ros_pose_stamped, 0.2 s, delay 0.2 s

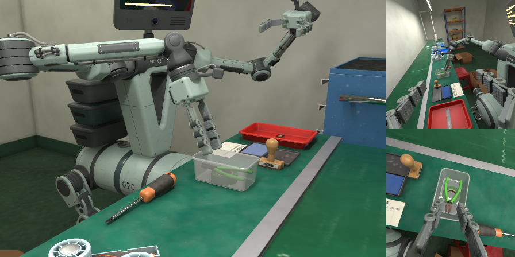R 500 -323 83, 43 0 -90, 1 -100 0, 34. L 499 116 339, -14 -95 -28, -99 11 9, 116. Camera 871 -1003 335, -50 82 -27, 85 52 1
right_pose: {position: {x: 0.4997, y: -0.3226, z: 0.0835}, orientation: {x: 0.976, y: 0.004, z: 0.220, w: 0.001}}
right_gripper: {position: 0.0341}
left_pose: {position: {x: 0.4990, y: 0.1157, z: 0.3389}, orientation: {x: 0.552, y: -0.578, z: 0.371, w: 0.473}}
left_gripper: {position: 0.1160}

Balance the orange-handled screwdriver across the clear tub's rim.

right_pose: {position: {x: 0.4937, y: -0.3371, z: 0.1137}, orientation: {x: 0.963, y: -0.097, z: 0.246, w: 0.054}}
left_pose: {position: {x: 0.4991, y: 0.1157, z: 0.3388}, orientation: {x: 0.553, y: -0.578, z: 0.371, w: 0.473}}
